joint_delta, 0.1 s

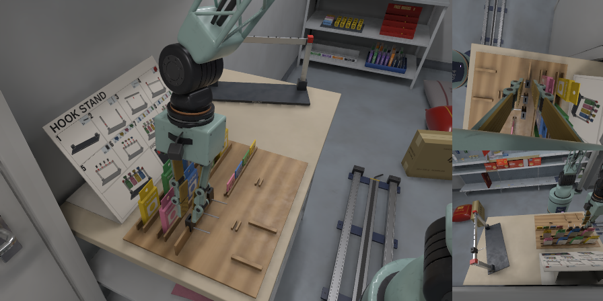R joints 3 17 129 14 36 -105, 565 23 948, 0 14 -99, 100 0 0, 25. Torso joints 10. Base. Camera 293 426 1529, 31 -70 -64, -91 -42 1

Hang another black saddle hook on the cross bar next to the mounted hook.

R501505502503493496500 B500500500
